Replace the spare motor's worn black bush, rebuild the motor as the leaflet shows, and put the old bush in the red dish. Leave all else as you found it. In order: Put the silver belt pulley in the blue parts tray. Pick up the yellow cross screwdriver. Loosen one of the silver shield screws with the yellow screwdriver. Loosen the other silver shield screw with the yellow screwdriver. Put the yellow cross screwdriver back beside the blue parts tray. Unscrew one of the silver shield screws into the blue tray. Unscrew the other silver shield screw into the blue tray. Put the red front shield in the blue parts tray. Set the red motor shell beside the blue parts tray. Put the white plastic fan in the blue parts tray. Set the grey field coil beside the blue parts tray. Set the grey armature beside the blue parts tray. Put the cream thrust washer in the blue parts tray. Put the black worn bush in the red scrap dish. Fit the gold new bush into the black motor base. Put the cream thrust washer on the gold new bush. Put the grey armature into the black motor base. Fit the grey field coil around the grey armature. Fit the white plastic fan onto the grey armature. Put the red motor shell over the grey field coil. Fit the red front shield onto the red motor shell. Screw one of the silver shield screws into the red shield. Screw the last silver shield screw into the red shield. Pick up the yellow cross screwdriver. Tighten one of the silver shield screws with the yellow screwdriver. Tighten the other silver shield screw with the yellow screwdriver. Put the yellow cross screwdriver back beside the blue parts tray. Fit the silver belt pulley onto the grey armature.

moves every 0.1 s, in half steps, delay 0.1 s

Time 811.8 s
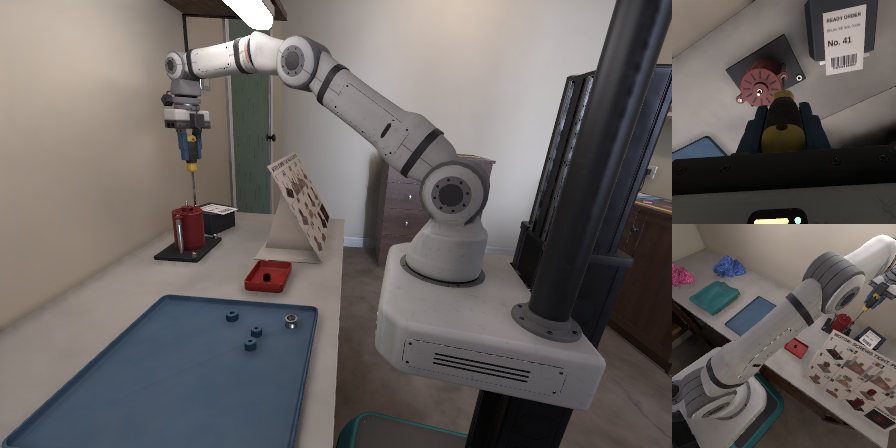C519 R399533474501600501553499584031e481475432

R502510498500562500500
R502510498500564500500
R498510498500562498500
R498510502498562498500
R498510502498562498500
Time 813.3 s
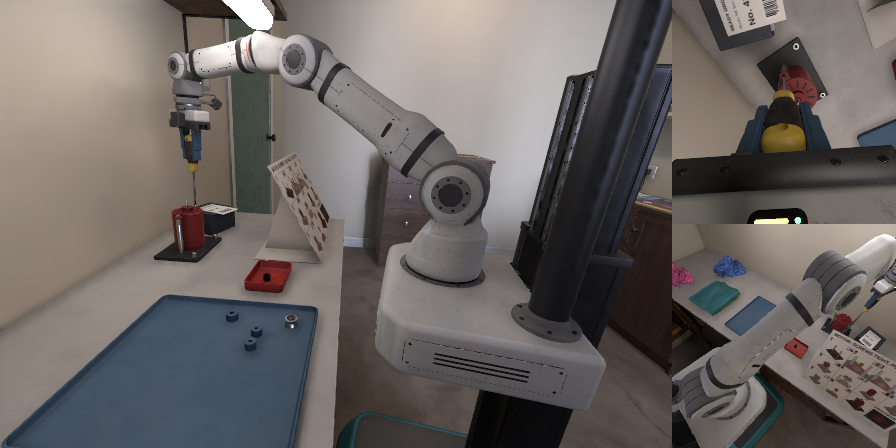C519 R398533473499600499581500442031e482472432

R498510498500562498500
R498510502498562498500
R498510502498564498500
R500510500500564500500
R500504500500548500500
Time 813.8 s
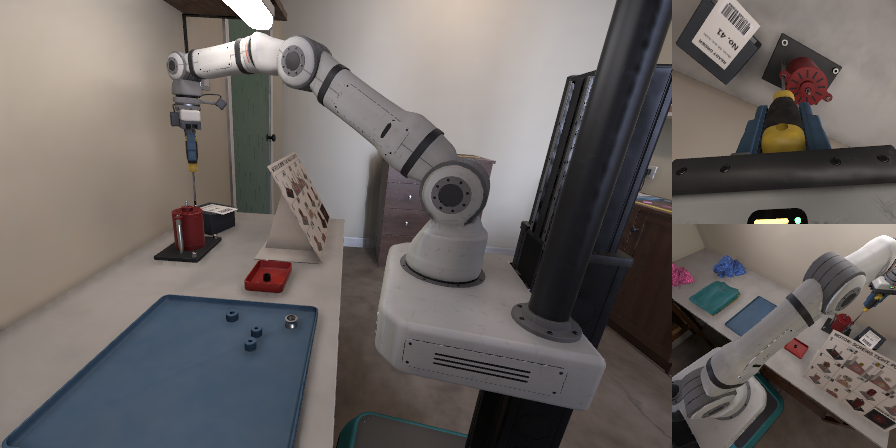C519 R398533473499600499539499408031e482473432

R502498500500520500500
R498496500500500498500
R500496500500492500500
R500498500500492500500
R502496502
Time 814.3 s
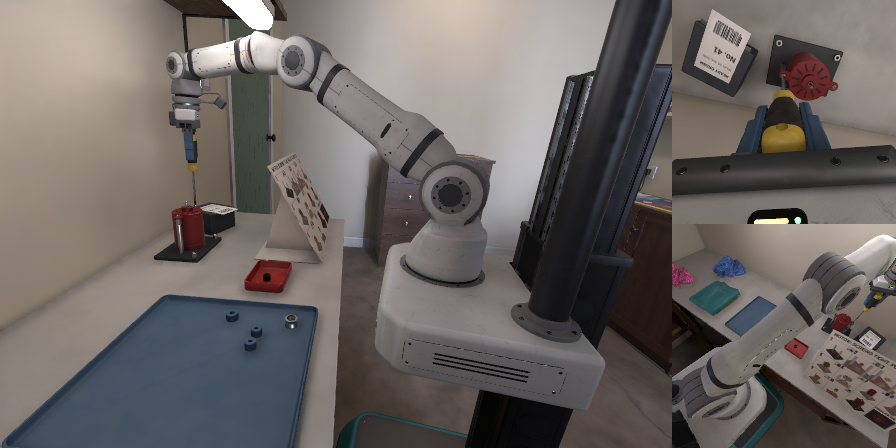C519 R398533473499600499529499404031e482473432

R502494500
R500492500
hold
hold
hold
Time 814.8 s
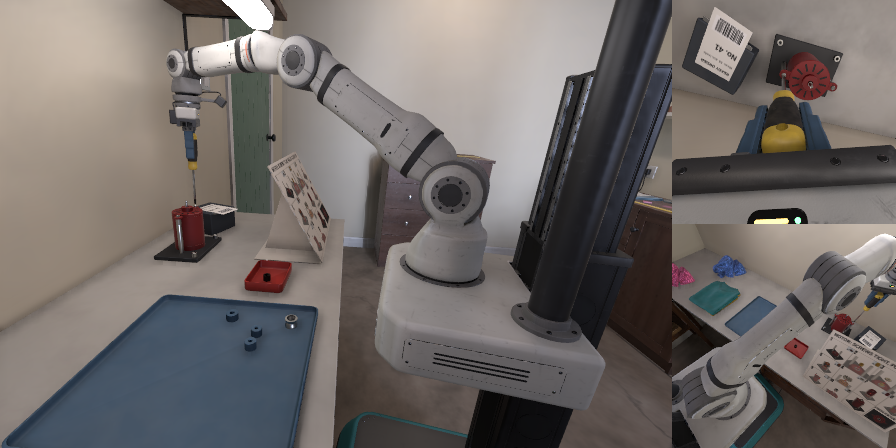C519 R398532474499600499530499405031e482473432

R500498500
hold
hold
hold
R500498500500480500500
R500498500500446500500
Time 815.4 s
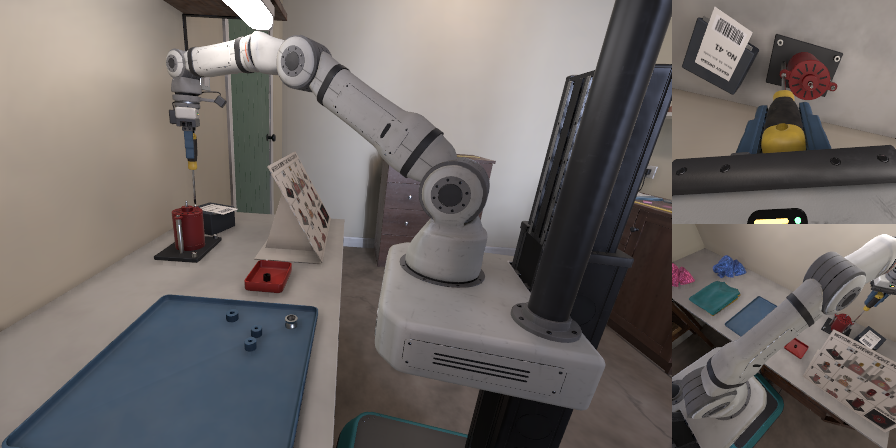C519 R397531474499600499534499406031e482473432

R500500500500420500500
R500500500500412500500
R502498500500410500500
R502498500500410500500
R502498500500408500500
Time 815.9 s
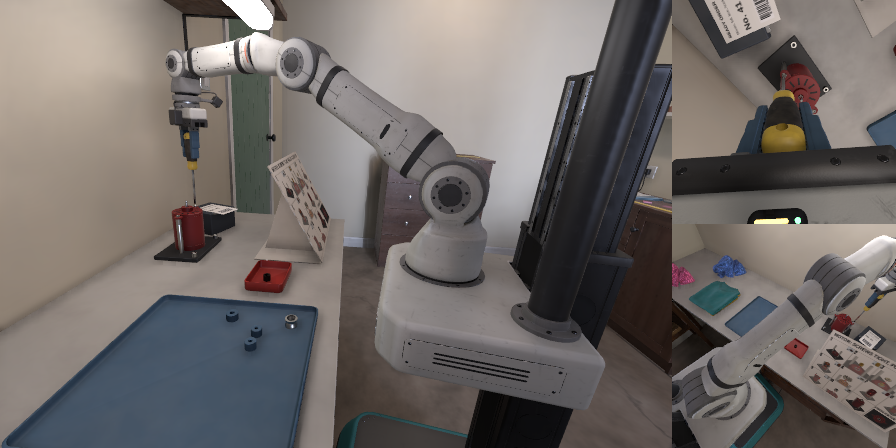C519 R398531473500600499589499454031e481474432

R500500500500408500500
R500500500500408500500
R502500500500410500500
R502498500500410500500
R502498500500410500500
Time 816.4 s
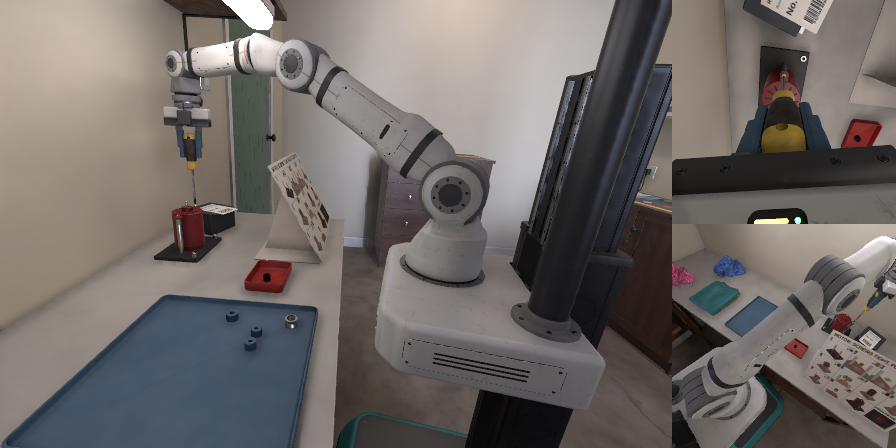C519 R399531473501600499595499532031e481475432

R500498500500408500500
R500500500500408500500
R500500498502408500500
R500500498502410500500
R500498500500410500500
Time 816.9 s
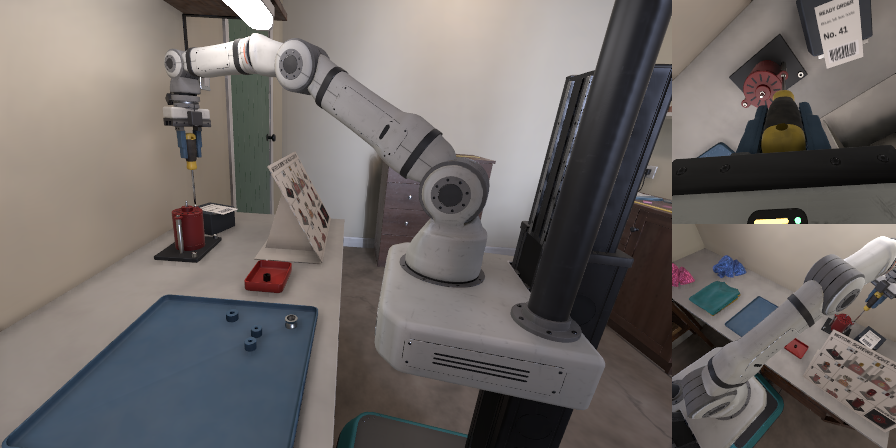C519 R399532474501600501543499590031e481475432

R502498500500408500500
R502500502500408500500
R500498500500408500500
R500498502500428500500
R500500502500462500500
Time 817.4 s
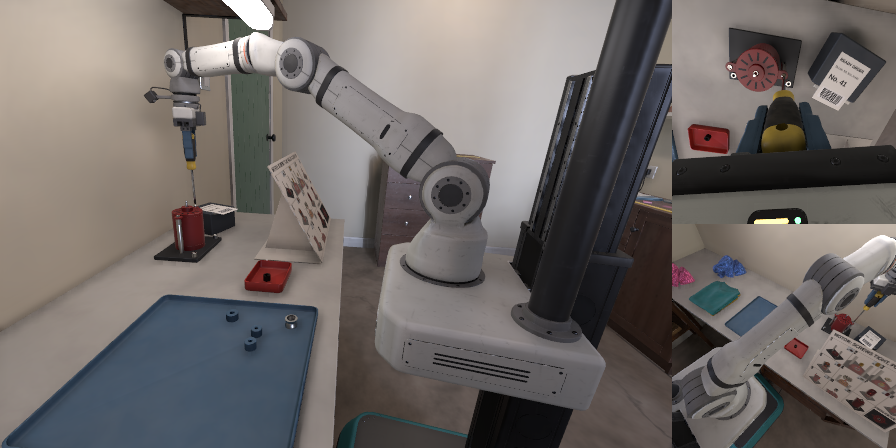C519 R399532474500600501468499595031e481475432

hold
hold
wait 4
R502498498
hold
hold
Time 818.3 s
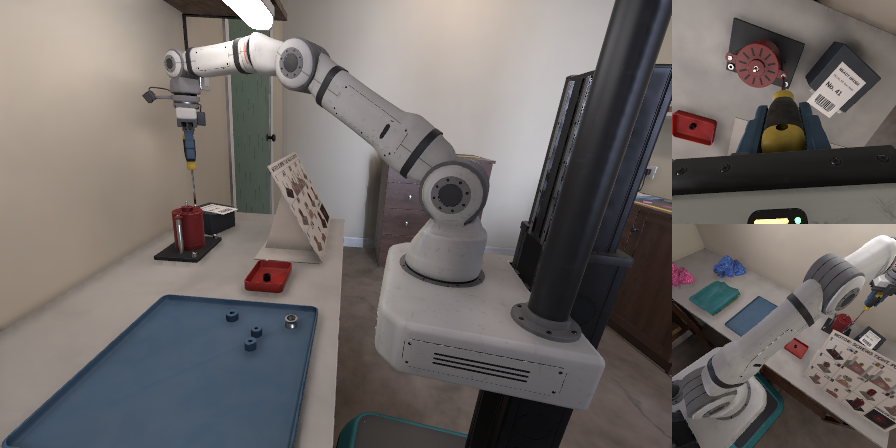C519 R399532474500600501464499593031e481474432

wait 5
R500500500
R500502500
R500506500
R502506500
R502504502
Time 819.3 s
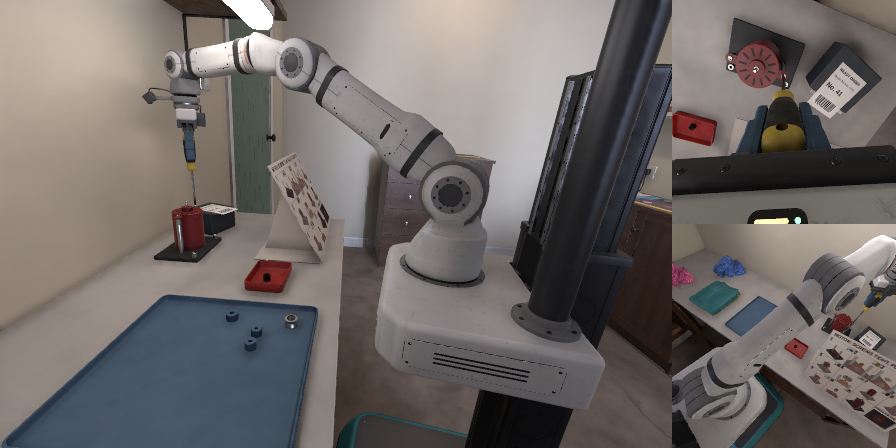C519 R399533474500600501464499593031e481474432

R502504500
R500506500
R500508500
hold
R500506500
hold
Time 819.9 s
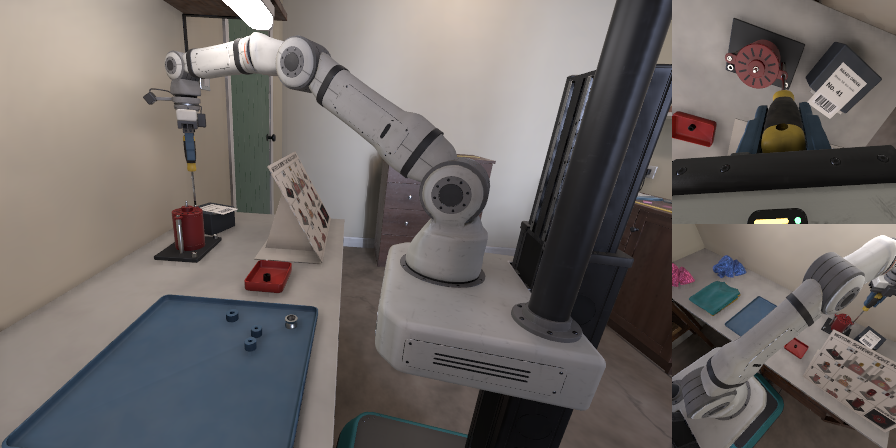C519 R399533474500600501464499593031e481474432

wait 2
R500508500
hold
R500510500
R502510500500512500500
R502508500500532500500
R498508500500550498500
R498510500500556498500
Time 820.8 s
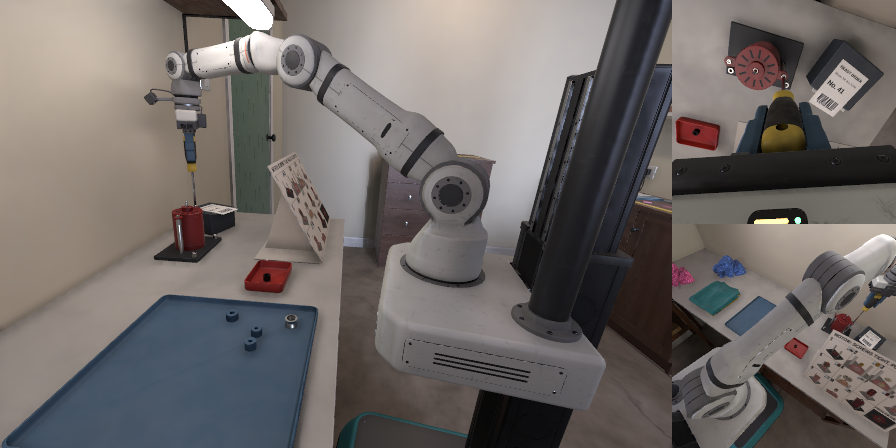C519 R399533474499600501477498597031e481474432

R498510500500558498500
R500510500500558500500
R502510502498558500500
R500510500500558500500
R502510500500558500500
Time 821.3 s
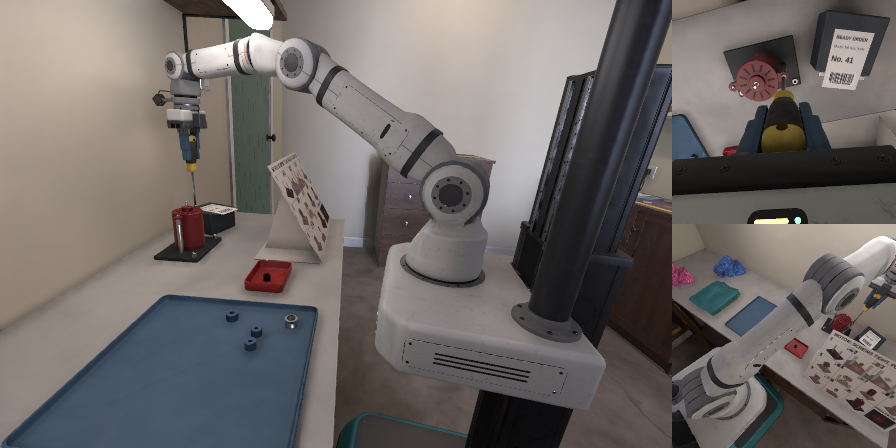C519 R399533474500600501527499596031e481474432

R498510500500558498500
R498510500500558498500
R498510500500558498500
R500510500500558500500
R500510500500558500500
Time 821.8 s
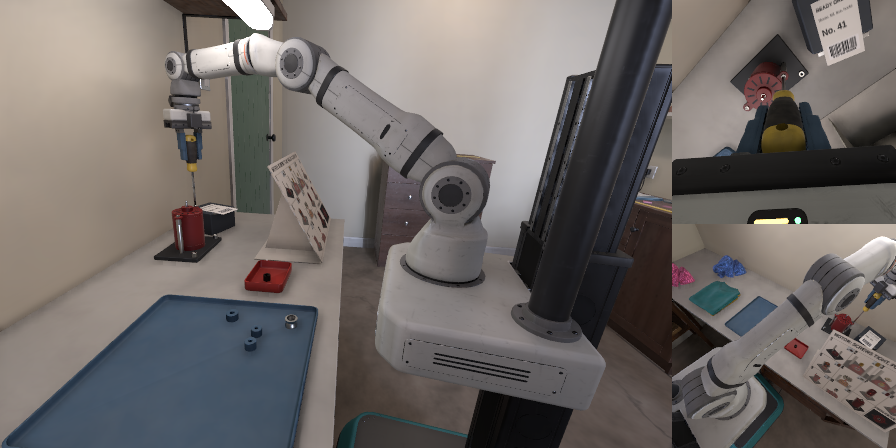C519 R399533473501600501570499572031e481474432

R500510502498558500500
R498510500500558498500
R500510500500558500500
R500510500500558500500
R500510500500558500500
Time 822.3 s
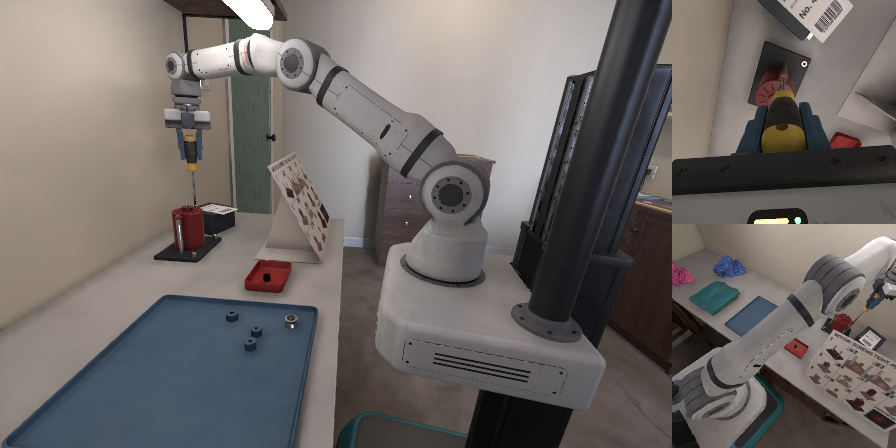C519 R399533473500600500596500529031e482474432

R498510500500558498500
R498510500500558498500
R500510500500558500500
R500510500500558500500
R500510500500558500500
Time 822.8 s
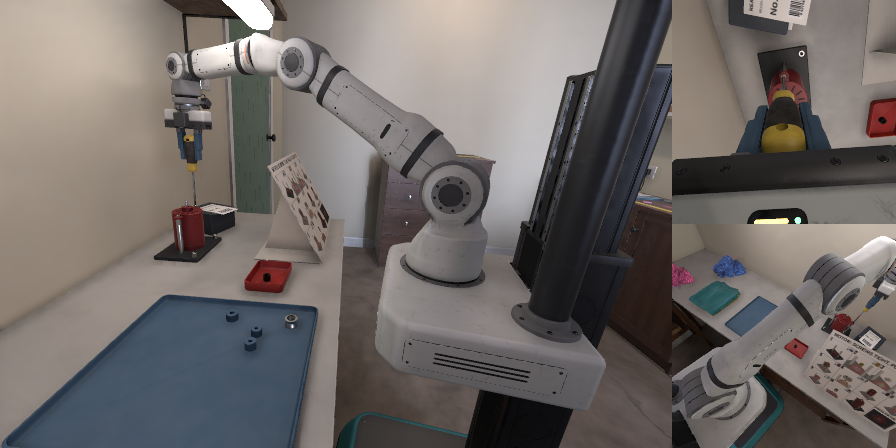C519 R399533473500600499598500480031e482473432

R498510500500558498500
R500510500500558500500
R500510500500558500500
R500510500500558500500
R498510502498558498500
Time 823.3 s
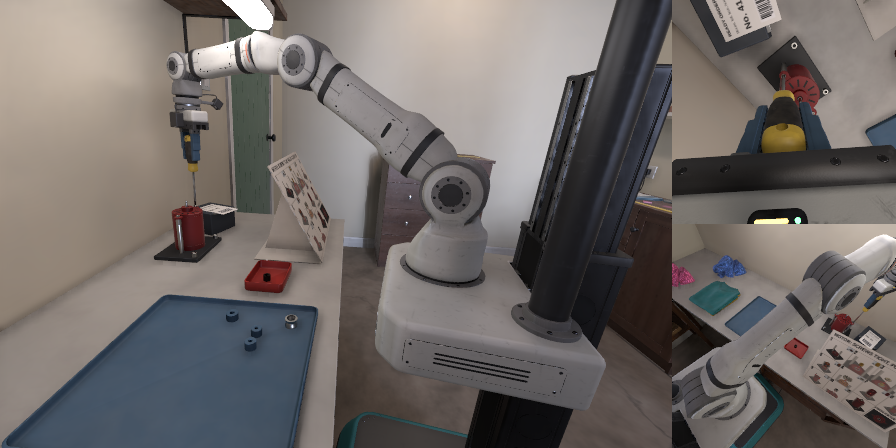C519 R398533473499600499576500435031e482473432

R498512500500558498500
R500510500500558500500
R500510500500558500500
R500504500500544500500
R498500500500518498500
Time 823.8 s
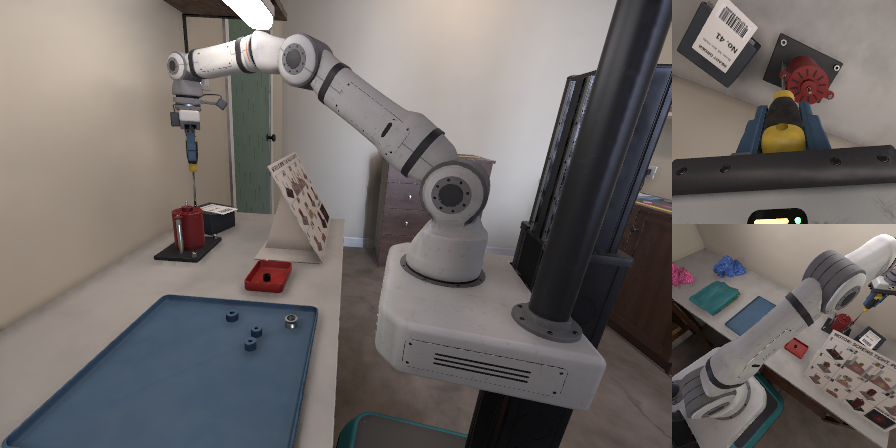C519 R398533473499600499536499407031e482473432

R498500500500498498500
R500500500500492500500
R500498500500492500500
R500496500
R498494500
